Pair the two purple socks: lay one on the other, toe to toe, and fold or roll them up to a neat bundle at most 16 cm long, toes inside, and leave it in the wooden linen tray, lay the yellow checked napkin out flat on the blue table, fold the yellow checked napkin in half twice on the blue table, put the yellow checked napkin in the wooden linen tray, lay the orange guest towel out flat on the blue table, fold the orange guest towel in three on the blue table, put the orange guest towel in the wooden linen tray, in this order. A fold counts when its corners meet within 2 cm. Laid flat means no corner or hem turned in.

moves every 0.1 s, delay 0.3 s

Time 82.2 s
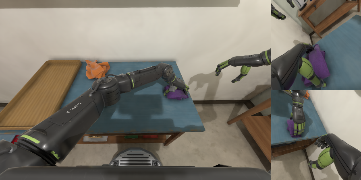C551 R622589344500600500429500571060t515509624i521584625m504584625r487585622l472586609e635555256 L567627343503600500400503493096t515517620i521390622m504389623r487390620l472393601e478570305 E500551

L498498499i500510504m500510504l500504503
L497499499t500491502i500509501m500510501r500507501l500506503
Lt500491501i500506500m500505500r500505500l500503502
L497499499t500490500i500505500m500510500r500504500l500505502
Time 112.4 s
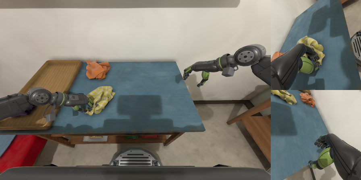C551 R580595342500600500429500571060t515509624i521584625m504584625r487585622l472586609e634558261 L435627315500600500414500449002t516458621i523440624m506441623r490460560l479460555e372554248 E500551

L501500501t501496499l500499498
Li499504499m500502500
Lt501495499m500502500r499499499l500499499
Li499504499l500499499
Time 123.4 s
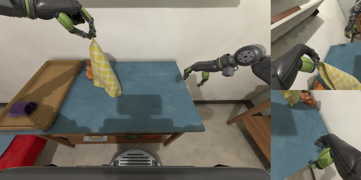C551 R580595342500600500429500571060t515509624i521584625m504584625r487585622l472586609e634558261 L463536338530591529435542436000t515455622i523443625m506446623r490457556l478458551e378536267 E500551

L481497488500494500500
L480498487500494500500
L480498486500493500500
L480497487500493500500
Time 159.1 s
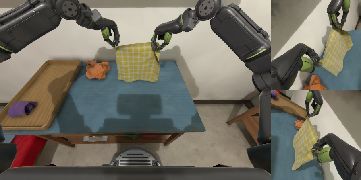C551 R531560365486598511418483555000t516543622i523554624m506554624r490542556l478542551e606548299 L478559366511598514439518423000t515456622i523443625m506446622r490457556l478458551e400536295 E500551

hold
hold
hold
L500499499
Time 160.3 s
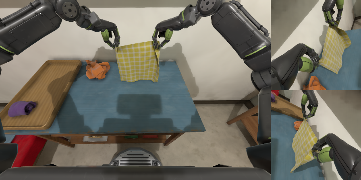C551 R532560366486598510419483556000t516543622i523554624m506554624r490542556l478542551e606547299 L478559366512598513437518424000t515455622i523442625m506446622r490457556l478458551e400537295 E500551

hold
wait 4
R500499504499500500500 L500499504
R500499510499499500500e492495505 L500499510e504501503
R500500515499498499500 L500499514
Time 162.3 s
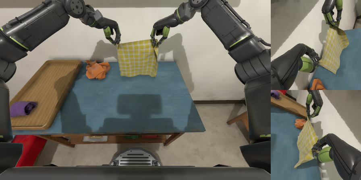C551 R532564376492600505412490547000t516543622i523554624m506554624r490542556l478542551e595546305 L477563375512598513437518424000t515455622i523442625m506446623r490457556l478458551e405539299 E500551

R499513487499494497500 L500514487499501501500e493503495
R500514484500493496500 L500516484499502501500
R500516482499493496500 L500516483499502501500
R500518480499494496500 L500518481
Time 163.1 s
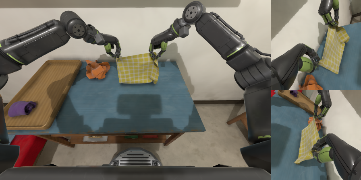C551 R532577364501600501405501532000t516543622i523554624m506554624r490542556l478542551e600552302 L477576364510599512435515426000t515455622i523443624m506446623r490457556l478458551e397545293 E500551

R499522474499494497500 L500523474e489506490
R500523473499494496500 L499524473499502501500
R500523472499494496500 L499524472498502501500
R500523472499494496500 L500523472
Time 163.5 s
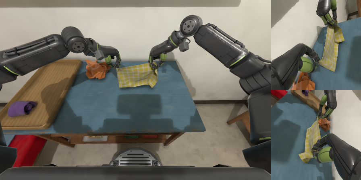C551 R532588353507600501403507522000t516543622i523554624m506554624r490542556l478542551e605555299 L477587352509599510432513428000t515455622i523443625m506446623r490457556l478458551e392548289 E500551

R500522472499493496500 L500522472499501500500
R500522472499493496500 L500522472499502501500
R500521472499493496500 L500522472499502501500
R500521473499494497500 L500521473499502501500
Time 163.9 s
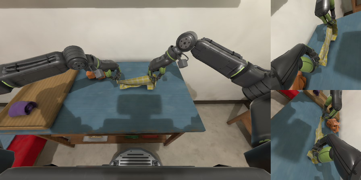C551 R532598341513599501402513512000t515543622i523554624m506554624r490542556l478542551e609560296 L477598341508599508431512429000t515455622i523442625m506446623r490457556l478458551e388553284 E500551

R500520474499494497500 L499520474499502501500
R500519475499494496500 L499518476499502501500
R500517476499493496500 L500517477
R499515478499493496500 L500515478499501501500
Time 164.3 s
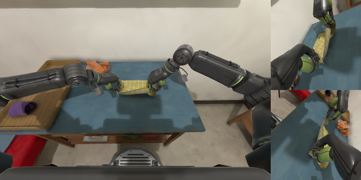C551 R532608330518598502402518502000t515543622i523554624m506554624r490542556l478542551e611564293 L477608329507600507429510431000t515455622i523442625m506446623r490457556l478458551e385557280 E500551

R499514479499494496500 L500514479499502501500e497503495
R500512481500494496500e499501500 L500512481499502501500
R500511483500494496500 L500510483499501501500
R500508486500495497500 L500509485498501502500
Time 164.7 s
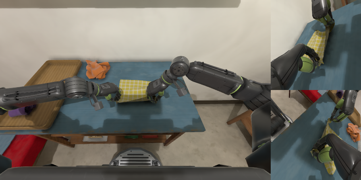C551 R532614321523597503403524493000t515543622i523554624m506555624r490542556l478542551e611566292 L476614321506600506427508432000t515455622i523443624m506446623r490457556l478458551e384560277 E500551

R500508486500496497500 L500509487498501502500
R500506487500497497500 L500507488498500502500
R500506488500497497500 L500505489498500502500
R501505490500497497500 L500504491498500502500
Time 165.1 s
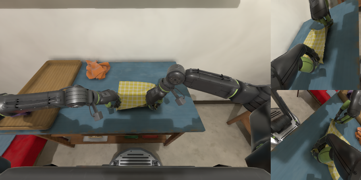C551 R532620314529596505406529485000t515543622i523554624m506554624r490542556l478542551e611567292 L476620314504600503426505433000t515455622i523443624m506446623r490457556l478458551e384561276 E500551

R501504492501497497500 L500503493498500502500
L500502495499500502500
hold
L501499499
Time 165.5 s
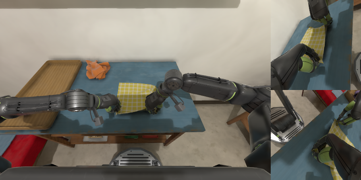C551 R533622310533594507408534481000t515543622i523554624m506554624r490542556l478542551e610568293 L476622310501600500426501433000t515455622i523443625m506446623r490457556l478458551e384563276 E500551

hold
hold
hold
R501500498499500502500 L500500499
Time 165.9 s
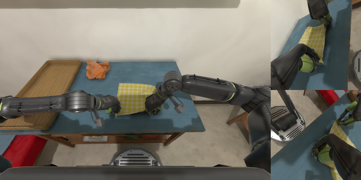C551 R533622310533594507408534481000t515543622i523554624m506554624r490542556l478542551e610568293 L476622310500600500426500433000t515455622i523443624m506446623r490457556l478458551e384563276 E500551

R502502497499501505500 L500501498
R502503497499502506500 L500503498
R502503497499502506500 L501503497
R502503497499502506500 L501503498
R503503497499502506500 L500503498
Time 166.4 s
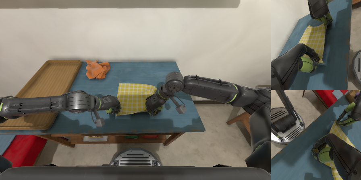C551 R533623309528596505406529482000t515543622i523554624m506554624r490542556l478542551e612569290 L476623309500600500426500433000t515455622i523443624m506446623r490457556l478458551e384563276 E500551

R504501498499501505500t501504499i500498499m500498499r500500502l500499501 L500503498
R506500499500501504500t500495501i501504500m501504500r500498506l501499503 L500502498
R506500500500502504500t500489502i501507501m501507501l501497506 L500501498i500503499m499502500
R506500499500502503500t500487502i500508501m501508501r500498508l501498507
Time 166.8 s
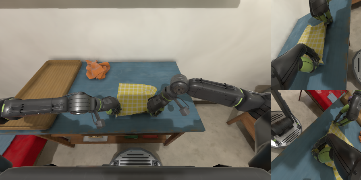C551 R534625308519598503403520483000t515543622i523555624m506555624r490542557l478541552e616570286 L476625309500600500426500433000t515454621i523445624m506446623r490457556l478458551e384564276 E500551

R506500499499501503500t500488501i500509501m500509501 Lt500504503i501500502m500500503r500503510l501503509
R507500499499501503500r500500502 Lm501501502
R507499499500502502500r500500501l500500501 Li500502501m501502501
R508499498500503502500 Lt500498501i500505500m500505500
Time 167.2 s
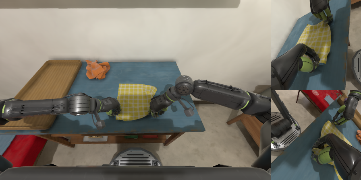C551 R536625308515599502402515485020t515529624i523565625m507565625r490540566l479539559e619570282 L476625308500600500426500433000t515456623i524445625m506446625r491460561l479460555e384565276 E500551

R509499498500503502500 Lt500496500i500506500m500505500
R510499498500503501500t500499500i500501500 Li500506499m500505500
R510499499500503501500 Li499503499m500502499
R511499499500503502500m500501500 Lt500491497i498505498m499505497r500499499l500500499
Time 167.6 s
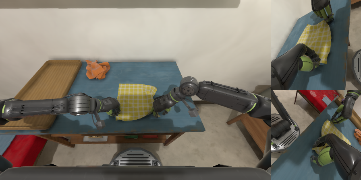C551 R539625308512599501401512489024t515527624i524567625m506567625r490540566l479539559e623570278 L476625308500600500426500433000t515458625i524448626m507449626r490460566l479461560e384565276 E500551

R512499498500503502500 Lt501485495i498507498m499507496r500500497l500500497
R512499497500503501500t500499500 Lt501483494i498508497m499508496l501500497
R512499498500503501500 Lr500500497
R512499499500503502500i500501500m500501500 Lr500500497l501499497
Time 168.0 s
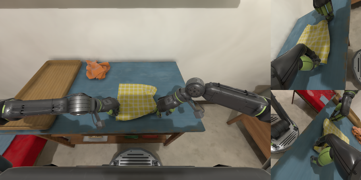C551 R544625308510600501401510493026t515527624i524567625m506568625r490540566l479539559e626568273 L476625309500600500426500433000t515457625i524450626m507450626r490460565l479461559e384564276 E500551

R511499499500504502500 Lr500500497
R510499499500504501500 Lr500500497l500500498
R510497499500506501500 Lt500500499i499500500m499499500r499499498l499499499
R509494500500510502500t500499500 Lt501485494i497507497m499508496r499499501l499500501
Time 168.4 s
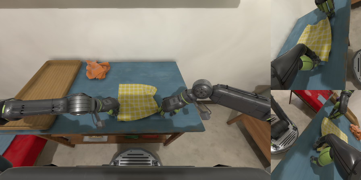C551 R549625307507600500400507499027t515526624i524568625m506569625r490540566l479539559e630566267 L476625309500600500426500433000t515456625i524450625m507451626r491460560l480460555e384565276 E500551

R509489500500512502500 Lm499508496r500498499l500499499
R509484501501512502500 Lr500499498l500499498
R509481502501511502500
R509481501500511502500i500501500 Lr500499498l500499498
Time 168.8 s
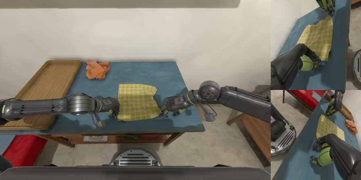C551 R553622307505600499401505514028t515525624i524568625m506569625r490540566l479539559e633563262 L476625309500600500426500433000t515456625i523450625m507451626r490458559l478460554e384565276 E500551

R508481501500512501500 Lr500499498
R506481501500512501500
R505484501501511502500
R505487501501510502500
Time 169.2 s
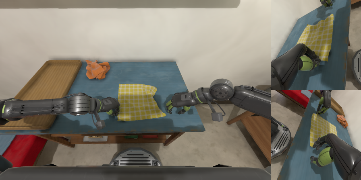C551 R557615308502600500404502529029t515525624i524569625m506569625r490540566l479539559e636558255 L476625309500600500426500433000t515456624i524450626m507451626r490458557l478458552e384565276 E500551

R503493500500507501500
hold
R499499499
hold
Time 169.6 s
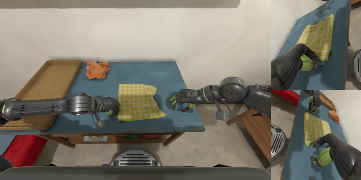C551 R559610309500600500410500543029t515525624i524569625m506569625r490540566l479539559e637555251 L476625309500600500426500433000t515456624i524450626m507451626r490458556l478458551e384565276 E500551

hold
Lt500497499i500502499m499500499r500500501l501500501
Lr500501504l501501503
R499500500 Lt501484494i498508497m499508496r500501503
Lt501484494r499500500l500501500
Lr500499498l500499498
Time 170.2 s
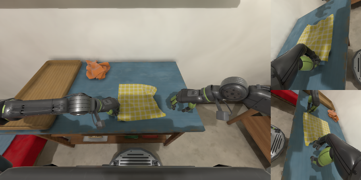C551 R559610309500600500409500543029t515525624i524569625m506569625r490540566l479539559e637555251 L476625309500600500426500433000t515457625i524449626m506450625r490458558l479459552e384565276 E500551

Ll500499498
Lr500499498
Ll500500499
hold
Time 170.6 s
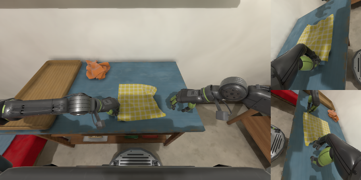C551 R559610309500600500409500543029t515525624i524569625m506569625r490540566l479539559e637555251 L476625309500600500426500433000t516456624i524450626m507451625r490457557l478458552e384565276 E500551

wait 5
R498498506500499500500i500499500m500499500 L500493499m499507496
R496498513t501504499i500497499m500497499r500501499l500500499 L501487499500501500500t500490496i498505498m499504497r500501502l500501501
R494498519500499500500t500502500i500498500m500498500r500501500l500500501 L501484498500502500500t500502499i500497499m500496499r500503504l500501503
R494498521500498500500t500503500i500498500m500498500l500500499 L500482498500502500500t499505500i500495500m500494500r500502508l501502507
R493497524t500501501i500498501r500500501l500500501 L500484498t499511500i500490500m500489500r500501507
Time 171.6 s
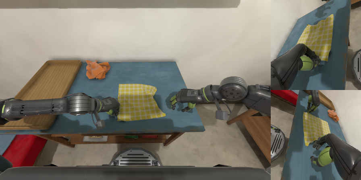C551 R558610312500600500409500542027t515526624i524568625m506568625r490540566l479539559e636557254 L476623308500600500425500433000t516456624i524450626m507451625r490457557l478459551e384563277 E500551

R492497525501499500500t500502500i500498500m500498500r500499500l500500499e491505524 L502488498500502500500
R492497526501498500500t500501500i500498500l500500501 L507493499500504500500t500507500r500500502l500500502
R492497527t500504499i500497499m500497499r500500499l500500499 L512496500500505500500
R492497528500499500500t500502500i500498500m500498500r499500500l500500501 L520497500500505500500r500500501l500500501
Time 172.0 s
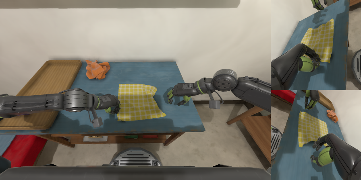C551 R555609320499600500408500540023t515528624i524566626m506566625r490541566l479539559e633560263 L477617308500600500424500435005t515463624i524442625m507442625r490460564l479461558e383560277 E500551

R492497528t500503500i500498500l500500499 L528498499500505500500e522503527
R491497527501499500500t500501501m500499501r500500501l500500501 L536499498500505500500
R491497525501498500500t500502500i500498500m500498500r500501500l501500500 L542499498500505500500
R491497523t500501500i500498500m500498500 L546498498500505499500
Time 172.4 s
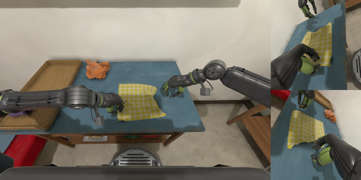C551 R552608332500600499407500538017t515531624i524563625m506563625r490540566l478539559e627562274 L484615308500600500420500441013t515467624i524439626m507439625r490460566l479461559e390561285 E500551

R491498521500499499500t500504499i500497499m500497499r500500499 L547497498500505499500e544505531
R491498519500498499500t500502500i500498500m500498500r500499500 L547497499501505500500
R490499516t500503499m500498499 L545498500501506500500
R489502512t500508498i499496499m500496499r500500497l500500498 L542498499500506500500
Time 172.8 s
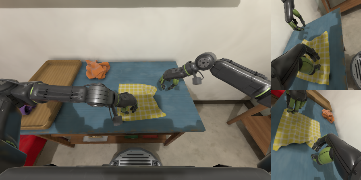C551 R548607343500600500407500536013t515533624i524561625m506561625r490541566l479539560e621564283 L502615307500600499415500447013t515467624i524439626m507439625r490460566l479461559e407564299 E500551

R489506510501500500500t500501500i500499500m500499500r500501500l500501500 L537498499500505499500
R488512509t500504499i500498499m500498499r500501499l500500499 L530499499501505499500
R488515508t499495502i501502501m500502501r500500502l500500501 L523500499501505499500e522498507
R489515506e491505508 L515502499500504500500
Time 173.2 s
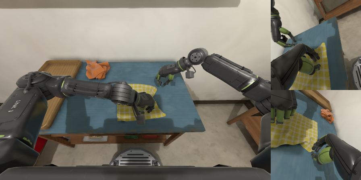C551 R543608350500600499406500534004t515539623i523558625m506558624r490540564l479539558e615565288 L521614307499600499411499454013t515467624i524439626m507439625r490460566l479461559e425566308 E500551

R490512505l500500501 L510504499
R494505503 L508508500500501499500
L507511500500501499500
L506510500500502500500
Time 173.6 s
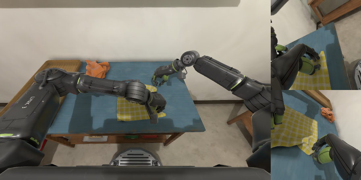C551 R539614353500600500406500534009t515535624i524559625m506559625r490540566l479539559e611567292 L530615307499600500408499460013t515467624i524439626m507439625r490460566l479461559e433565310 E500551

L505508499
hold
hold
hold
